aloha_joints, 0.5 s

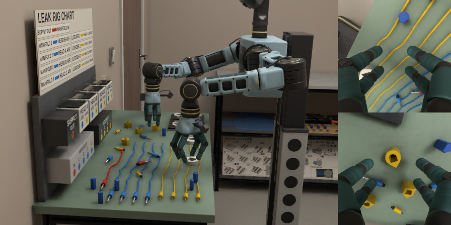R joints 68 -1 -71 66 -118 97 136, 495 53 47, 1 0 -100, -28 96 0, 62, tips 19 -39 131, 19 39 131, -19 39 131, -19 -39 131. L joints 84 106 -94 109 -91 80 38, 324 519 68, 0 -1 -100, 82 58 0, 36, tips 19 26 131, 19 -26 131, -19 -26 131, -19 26 131. Torso joints 709. Base. Camera 307 1785 542, 6 -97 -25, -100 -7 2
[1.469, 1.855, -1.638, 1.906, -1.588, 1.400, 0.664, 0.32, 0.019, 0.026, 0.131, 0.019, -0.026, 0.131, -0.019, -0.026, 0.131, -0.019, 0.026, 0.131, 1.185, -0.017, -1.244, 1.159, -2.065, 1.693, 2.371, 0.55, 0.019, -0.039, 0.131, 0.019, 0.039, 0.131, -0.019, 0.039, 0.131, -0.019, -0.039, 0.131, 0.709, 0.000, 0.000, 0.000]

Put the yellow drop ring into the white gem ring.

[1.471, 1.859, -1.671, 1.763, -1.585, 1.371, 0.725, 0.32, 0.019, 0.026, 0.131, 0.019, -0.026, 0.131, -0.019, -0.025, 0.131, -0.019, 0.026, 0.130, 1.187, -0.016, -1.243, 1.161, -2.063, 1.696, 2.372, 0.56, 0.019, -0.039, 0.131, 0.019, 0.040, 0.131, -0.019, 0.039, 0.131, -0.019, -0.040, 0.131, 0.708, 0.000, 0.000, 0.000]
